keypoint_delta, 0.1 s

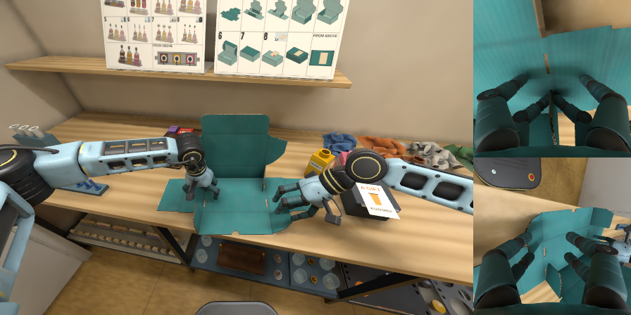R 137 415 233, -60 80 0, -80 -60 0, 49, tips 19 -37 131, 19 28 130, -19 28 130, -19 -37 131. L -117 478 336, 2 99 12, -99 0 14, 77, tips 19 49 131, 19 -44 131, -19 -7 130, -19 8 130. Base. Head 0 43. Camera 497, 0 68 73, 100 0 0

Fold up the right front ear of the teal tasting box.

R524528502491495499500499499t500505500i500502500m500502501r500508499 L499514500495500500503501499t500500501i500499501m500508497r500490496 B500500500
